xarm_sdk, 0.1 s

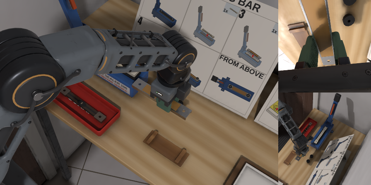R 536 -122 93, 1 0 -100, 100 7 1, 29. Camera 107 -375 815, 45 37 -81, 65 -76 2
arm.set_servo_cartesian([536.2, -122.4, 92.8, 179.3, 0.2, 93.8])
arm.set_gripper_position(262)

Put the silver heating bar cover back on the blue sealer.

arm.set_servo_cartesian([540.8, -87.3, 129.5, 179.4, 0.1, 93.9])
arm.set_gripper_position(178)
